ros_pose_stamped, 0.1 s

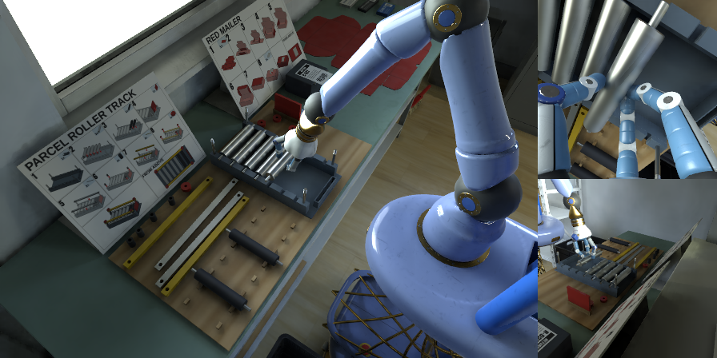R 509 -20 89, 28 -1 -96, -96 4 -28, 16, tips 0 -36 146, 5 3 145, -5 3 145. Base. Camera 172 580 900, 34 -50 -79, -83 -56 0
pose: {position: {x: 0.5091, y: -0.0199, z: 0.0889}, orientation: {x: -0.687, y: 0.713, z: -0.101, w: 0.099}}
gripper: {position: 0.0155}
thumb: {thumb_x: 0.0000, thumb_y: -0.0358, thumb_z: 0.1458}
index: {index_x: 0.0049, index_y: 0.0030, index_z: 0.1453}
middle: {middle_x: -0.0048, middle_y: 0.0031, middle_z: 0.1449}
base: {forward: 0.0000, left: 0.0000, turn_left: 0.000}

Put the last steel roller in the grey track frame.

pose: {position: {x: 0.5096, y: -0.0287, z: 0.0838}, orientation: {x: -0.697, y: 0.702, z: -0.109, w: 0.100}}
gripper: {position: 0.0267}
thumb: {thumb_x: 0.0000, thumb_y: -0.0079, thumb_z: 0.1348}
index: {index_x: -0.0247, index_y: -0.0148, index_z: 0.1173}
middle: {middle_x: 0.0243, middle_y: -0.0138, middle_z: 0.1179}
base: {forward: 0.0001, left: 0.0002, turn_left: 0.000}
